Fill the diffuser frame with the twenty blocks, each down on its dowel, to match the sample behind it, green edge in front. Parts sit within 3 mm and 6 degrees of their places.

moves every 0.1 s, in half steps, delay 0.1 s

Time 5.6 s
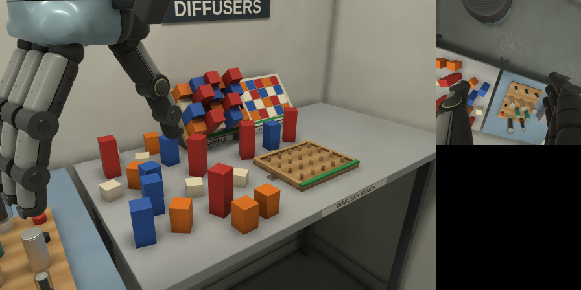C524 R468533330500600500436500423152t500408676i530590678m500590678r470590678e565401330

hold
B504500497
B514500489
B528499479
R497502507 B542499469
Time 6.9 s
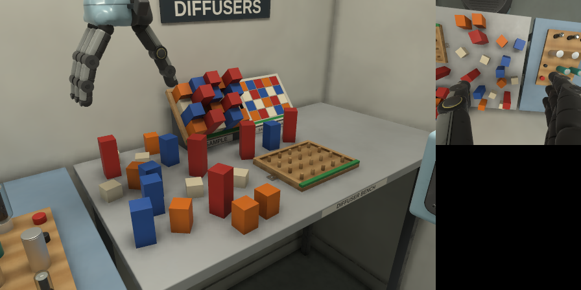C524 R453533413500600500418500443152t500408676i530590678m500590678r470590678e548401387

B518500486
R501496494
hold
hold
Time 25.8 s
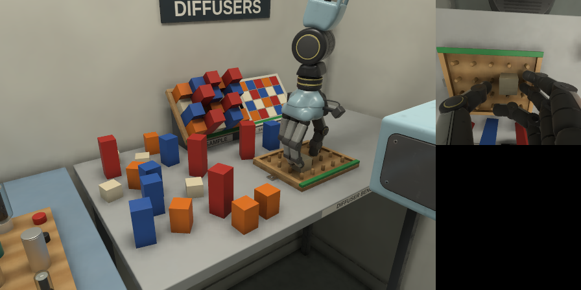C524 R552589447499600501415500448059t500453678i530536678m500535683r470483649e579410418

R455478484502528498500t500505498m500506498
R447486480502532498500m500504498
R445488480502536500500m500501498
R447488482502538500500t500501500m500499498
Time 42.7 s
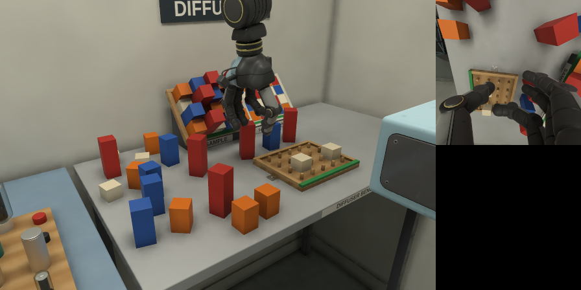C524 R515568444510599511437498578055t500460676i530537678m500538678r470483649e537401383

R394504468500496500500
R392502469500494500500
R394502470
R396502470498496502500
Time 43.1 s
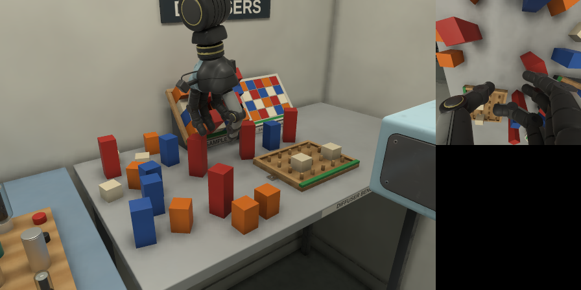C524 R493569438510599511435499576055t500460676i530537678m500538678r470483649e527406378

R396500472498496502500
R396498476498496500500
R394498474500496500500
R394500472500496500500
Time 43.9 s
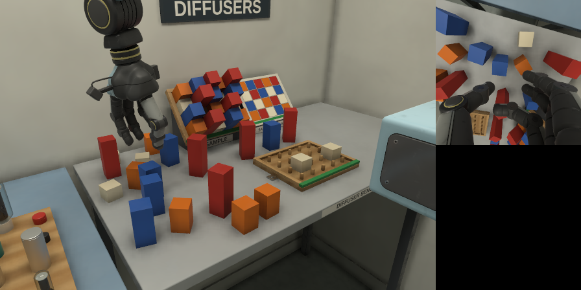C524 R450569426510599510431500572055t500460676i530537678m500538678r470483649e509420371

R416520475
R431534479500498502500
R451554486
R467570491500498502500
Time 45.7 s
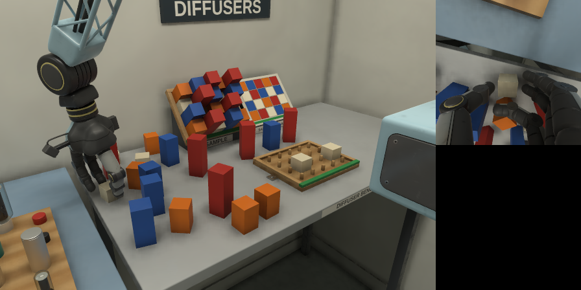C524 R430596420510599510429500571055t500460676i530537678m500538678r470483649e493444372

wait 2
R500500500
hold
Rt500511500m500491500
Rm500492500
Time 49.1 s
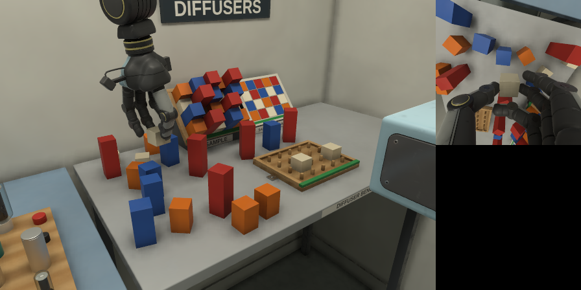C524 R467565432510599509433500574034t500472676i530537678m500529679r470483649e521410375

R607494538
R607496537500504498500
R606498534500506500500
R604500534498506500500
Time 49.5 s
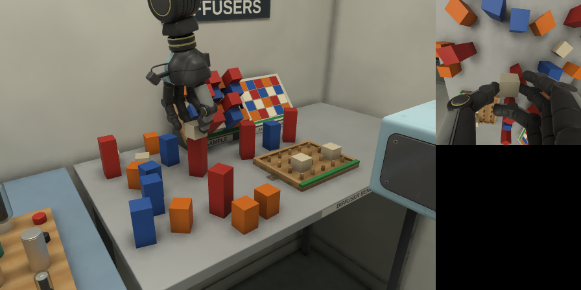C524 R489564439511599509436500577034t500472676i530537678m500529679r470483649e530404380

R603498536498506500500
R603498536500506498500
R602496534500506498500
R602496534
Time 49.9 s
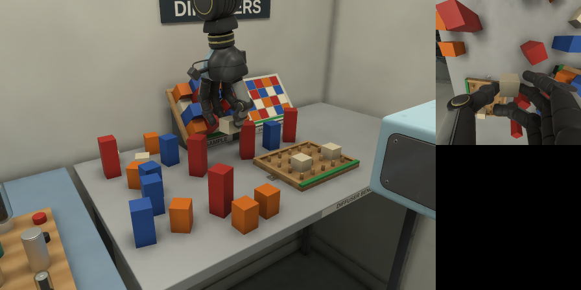C524 R510564447511599508439500579034t500472676i530537678m500529679r470483649e540401385

R603500540500504500500
R605502544500506500500
R603502544500506498500
R605500542500504498500
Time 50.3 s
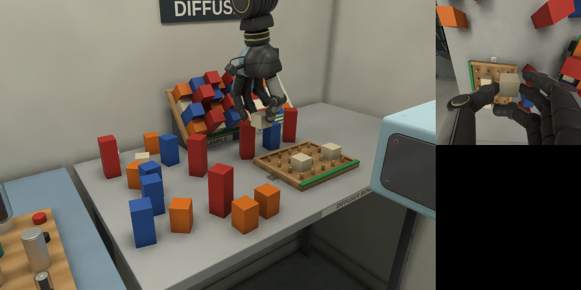C524 R534564456511599508442500582034t500472676i530537678m500529679r470483649e550399392

R607500538500504498500
R604498534
R592500531500502500500
R574510526500502500500
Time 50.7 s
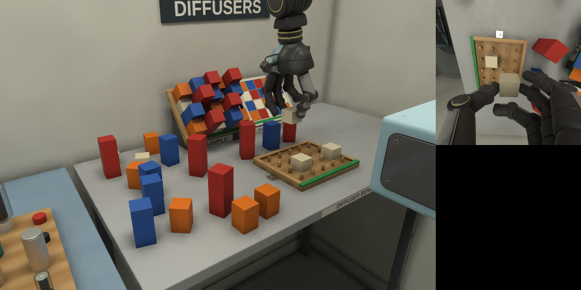C524 R552564463512599507443501582034t500472676i530537678m500529679r470483649e561398397

R557524520
R537544513500502498500
R521558508
R510562505
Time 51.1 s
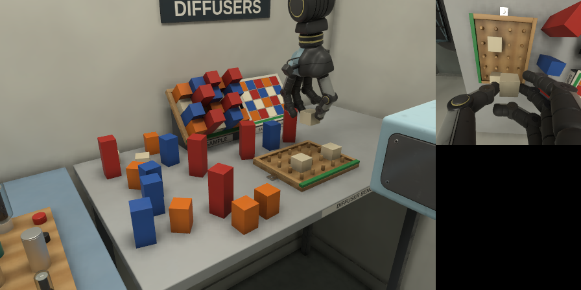C524 R563570466512599507445501583034t500472676i530537678m500529679r470483649e563403405

R504558502
R500546498
R498532496
R500516498
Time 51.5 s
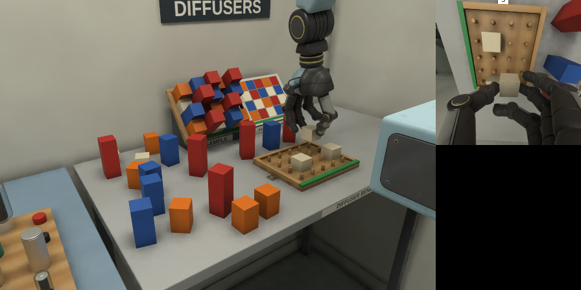C524 R564581467513599507445501583034t500472676i530537678m500529679r470483649e560409411

hold
R500500500502500502500
hold
hold
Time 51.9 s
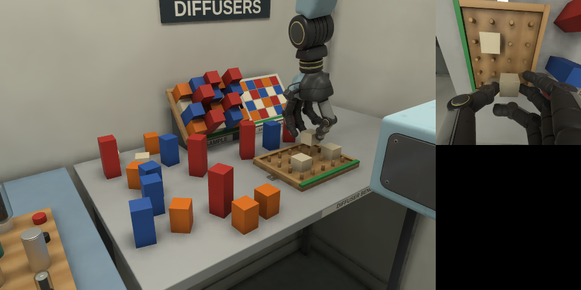C524 R564583466512599508445500583034t500472676i530537678m500529679r470483649e560409412

hold
R504502498502500502500
R506506494506500504500
R506512494
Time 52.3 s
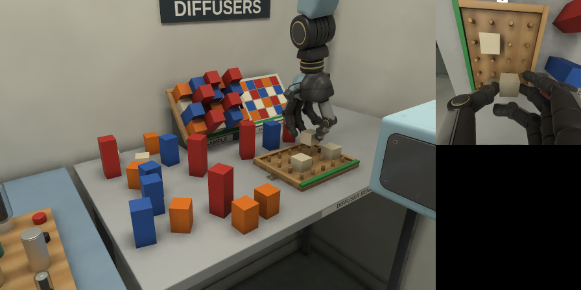C524 R564583466510599509445498583034t500472676i530537678m500529679r470483649e561409412

R502514496
R500518500
R502518500
R502516500
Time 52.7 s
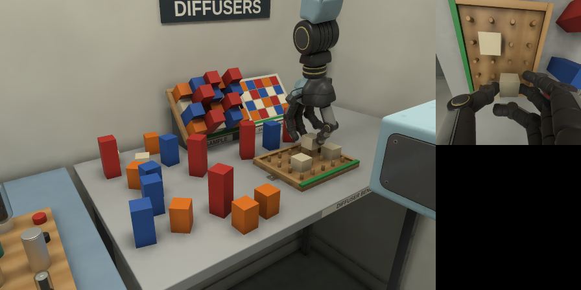C524 R565587466510599510445497583034t500472676i530537678m500529679r470483649e561411414

R500514500
R500514498
R500514498
R500516498
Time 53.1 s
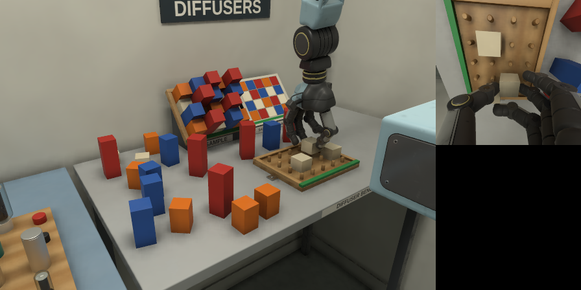C524 R565589465510599510445497583034t500472676i530537678m500529679r470483649e560413415

R500522500
R500522500
R500512500
hold
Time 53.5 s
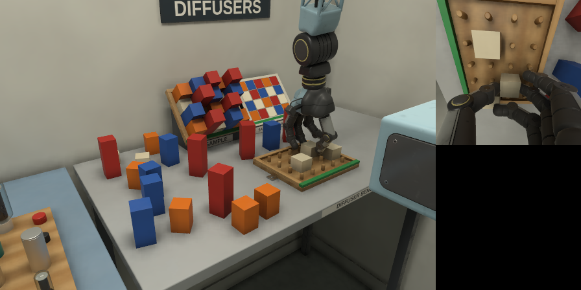C524 R565593465510599510445497583031t500473675i530537678m500528679r470483649e559416418

R500500500
hold
hold
Rt500485500m500509500
Rt500486500m500508500
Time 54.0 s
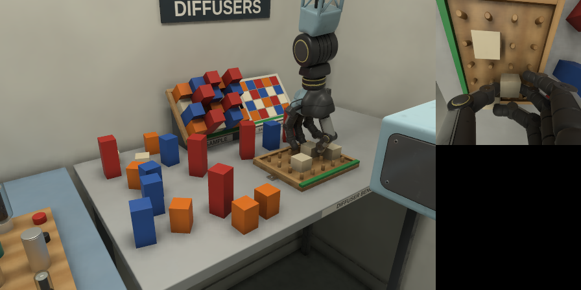C524 R565593465510599510445497583032t500473675i530537678m500528679r470483649e559416418

Rt500486500m500508500
Rt500484500m500508500
Rt500482500m500504500
Rt500494501m500502500
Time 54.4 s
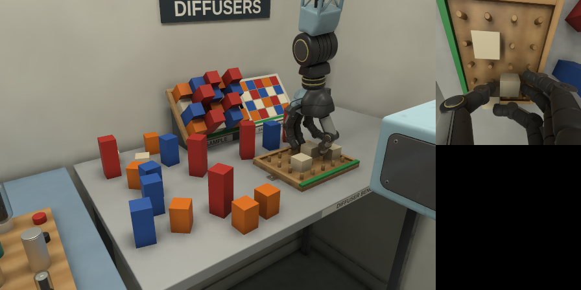C524 R565593465510599510445497583061t500454675i530537678m500539679r470483649e559416418

Rt500503501
Rt500507501m500500499
Rt500506500
hold
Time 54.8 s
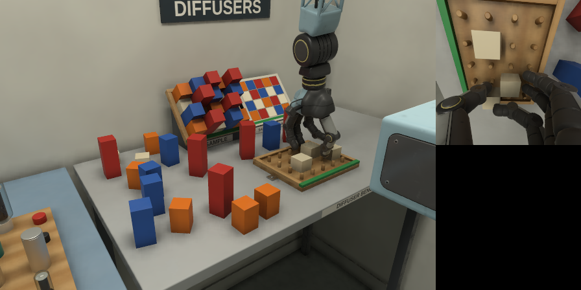C524 R565593465510599510445497583059t500456676i530537678m500539678r470483649e559416418

Rt500502500
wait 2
R500492498
R498480498
R498464498
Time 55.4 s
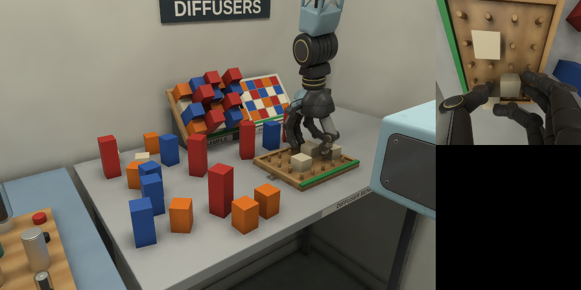C524 R565592465510599510445497583056t500459676i530537678m500539678r470483649e559415416

R498452498
R498436498
R500420498
R500404498
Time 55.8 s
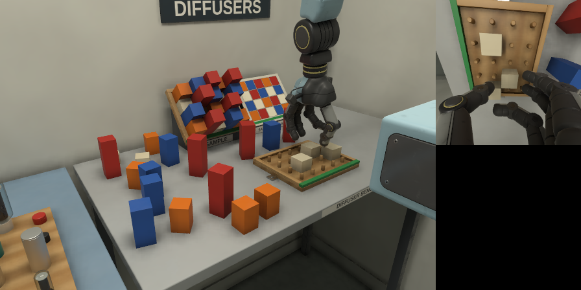C524 R564579465510599511445496583056t500459676i530537678m500539678r470483649e563405408

R498394498500502500500
R486392499500504500500
R472396502498506500500
R450406504498506498500
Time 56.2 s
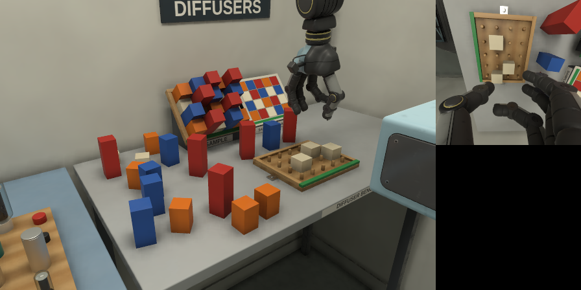C524 R563560464509599511446496584056t500459676i530537678m500539678r470483649e568393393

R432418503498508498500
R414438499500508500500
R402458496500508500500e458498469
R394476496500508500500
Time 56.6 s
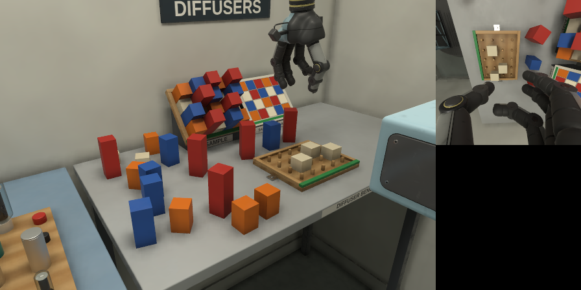C524 R548544465510599510451496587056t500459676i530537678m500539678r470483649e563389384

R388488495498508500500
R388492493500510500500
R390492493500510500500
R390490491500508500500
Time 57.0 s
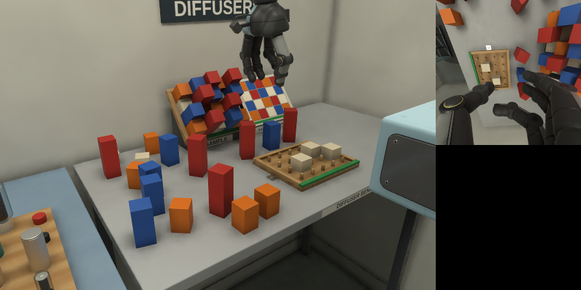C524 R526541463511599509457497590056t500459676i530537678m500539678r470483649e552393382

R390490493500508500500
R390492495500510500500
R390494497500510502500
R390494495500508502500
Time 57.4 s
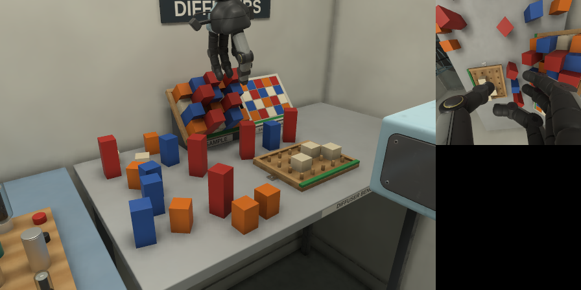C524 R503539462512599508463497593056t500459676i530537678m500539678r470483649e541398381

R392490496500508502500
R390490495502510500500
R388494497502510500500
R388498495500508500500
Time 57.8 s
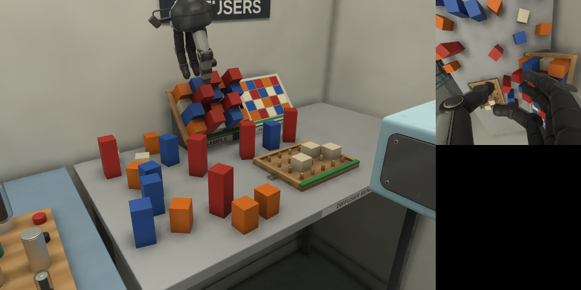C524 R480537461513599508469497595056t500459676i530537678m500539678r470483649e530405381

R390502495500508502500
R396514500502508502500
R400530502502506502500
R412552501500506502500
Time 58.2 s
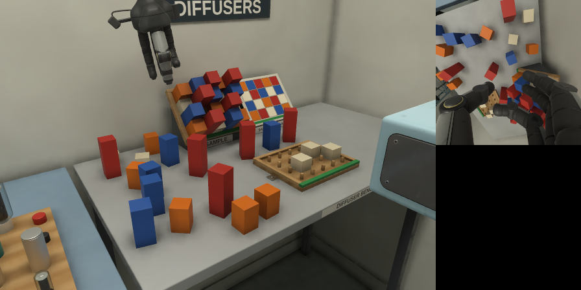C524 R456540461513599507475496597056t500459676i530537678m500539678r470483649e518417383

R426568498500506502500
R444586496
R460598495502502502500
R478606498
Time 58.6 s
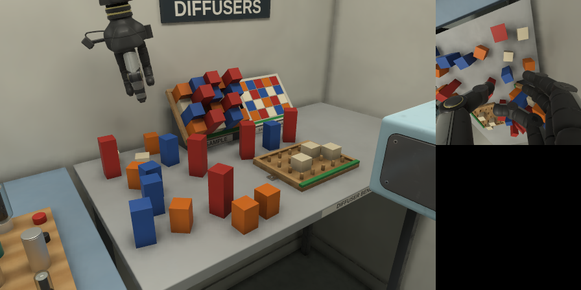C524 R444554460513599506478497598056t500459676i530537678m500539678r470483649e508432387

R492606503
R500606504
R502606504
R502596502
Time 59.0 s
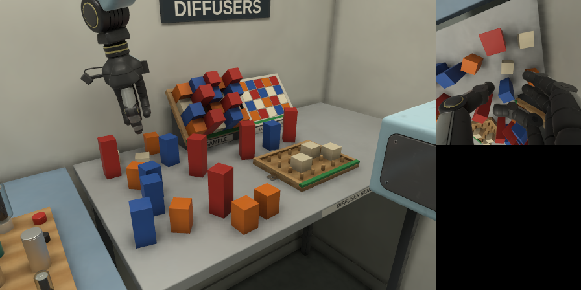C524 R442575460513599506479496598056t500459676i530537678m500539678r470483649e502445390

R502582502
R502562500
R502548498
R500536498
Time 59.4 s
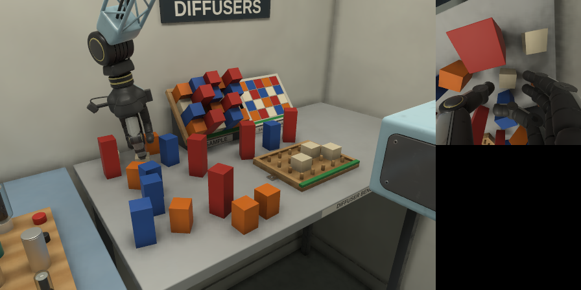C524 R442591461513599507479496598056t500459676i530537678m500539678r470483649e499453393

R500526498
R500514500
hold
R500500500
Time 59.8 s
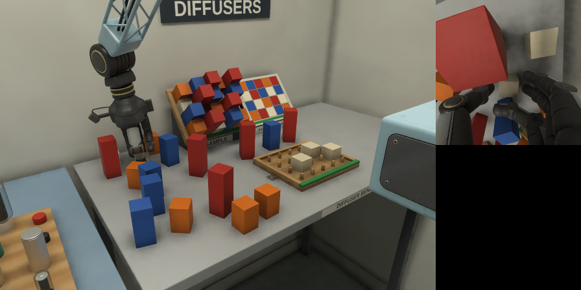C524 R442596460513599507479496598056t500459676i530537678m500539678r470483649e498456393

hold
Rt500512500m500491500
hold
Rm500492500
Rm500492500
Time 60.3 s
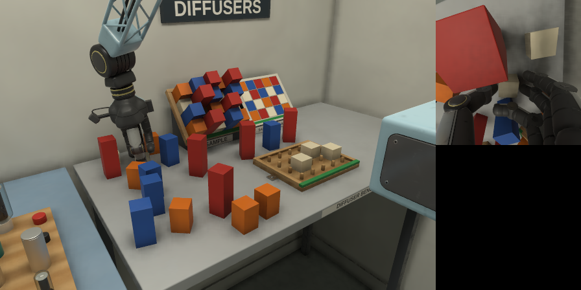C524 R441596460512599507479496598038t500469676i530537678m500531678r470483649e498456393

Rt500503500m500493500
Rt500504500m500491500
Rt500506500m500491499
Rt500508499m500489498
Rt500510498m500487496
Rt500511497
Rt500512496
hold
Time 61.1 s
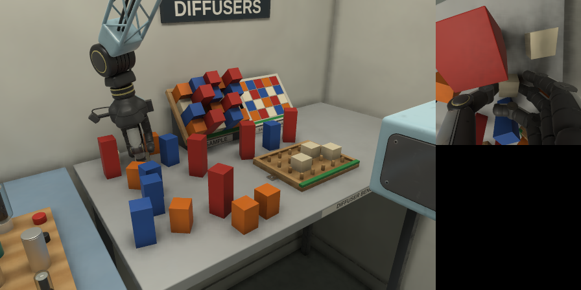C524 R441596460512599507479496598035t500470677i530537678m500528679r470483649e498455393

hold
R500490500
R500476500
R502460500
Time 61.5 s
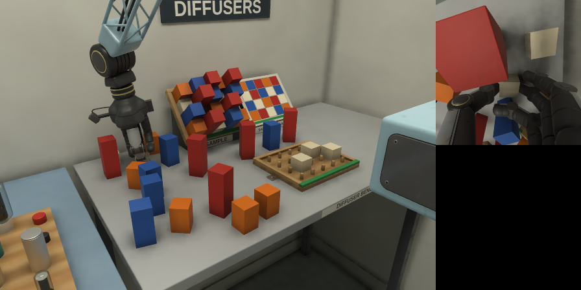C524 R441595460512599507479496598034t500472676i530537678m500529679r470483649e499454393

R502448500
R502430500
R504418498
R512412495498496500500
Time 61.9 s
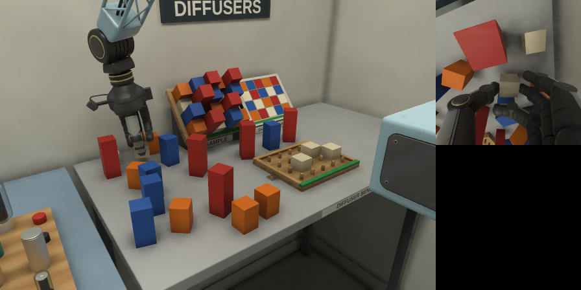C524 R442583460512599507479496598034t500472676i530537678m500529679r470483649e502445390

R525418492498494498500
R545432493500492498500
R562446497500492500500
R585464493498492500500
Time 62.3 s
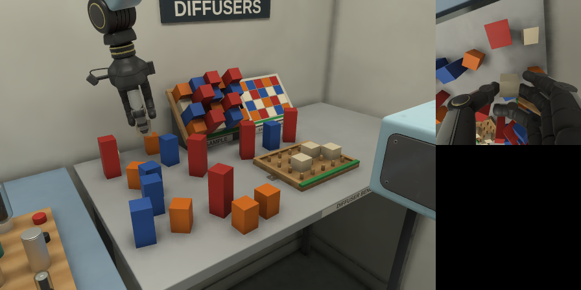C524 R448568459512599508474496596034t500472676i530537678m500530679r470483649e509431388

R601480490498490500500
R610490485498488500500
R612492485500488498500
R614498485500488498500
